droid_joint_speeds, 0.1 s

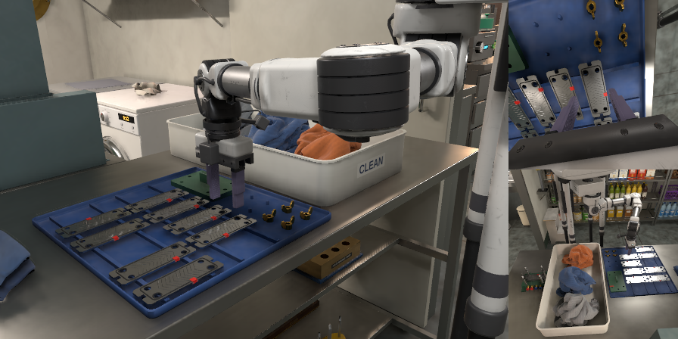R joints -88 92 94 131 91 86 68, 576 139 79, 0 0 -100, -94 35 0, 56. Torso joints 657. Base. Camera 205 821 403, 39 -86 -33, -91 -40 -3

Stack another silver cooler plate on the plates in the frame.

[-0.07, -0.07, 0.10, -0.07, 0.11, -0.04, 0.13, 0.49, 0.006, 0.000, 0.000, 0.00]
